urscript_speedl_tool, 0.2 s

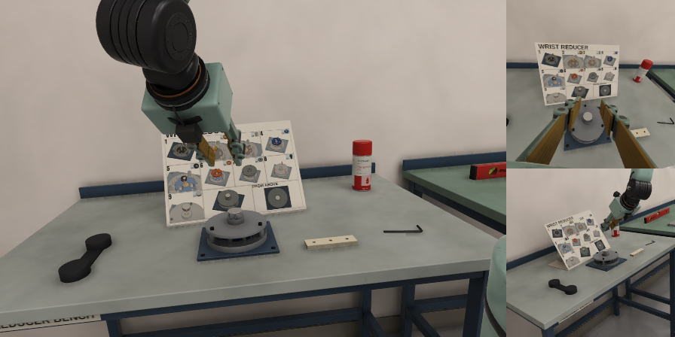R -74 132 655, 13 62 78, 99 0 -17, 50. Base. Camera 367, -2 25 97, 100 6 0

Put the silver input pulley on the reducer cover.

halt
